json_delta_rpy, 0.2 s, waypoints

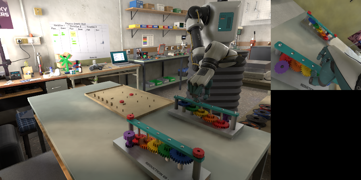R 560 -289 911, 1 -1 -100, 66 -75 1, 21, tips 17 21 107, 17 72 108, 6 43 73, -10 40 63, -21 39 58. Base. Camera 1183 -528 1160, -95 -4 -30, -4 100 -3

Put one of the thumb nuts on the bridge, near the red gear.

{"arm": {"rotation": {"roll": -0.3, "pitch": 0.2, "yaw": 0.2}, "grip": 0.23, "thumb": {"thumb_x": 0.0, "thumb_y": 0.1, "thumb_z": 0.0}, "index": {"index_x": 0.7, "index_y": 0.8, "index_z": -0.3}, "middle": {"middle_x": 0.0, "middle_y": 0.4, "middle_z": 1.3}, "ring": {"ring_x": 0.0, "ring_y": 0.2, "ring_z": 2.4}, "little": {"little_x": 0.0, "little_y": 0.1, "little_z": 1.4}}}
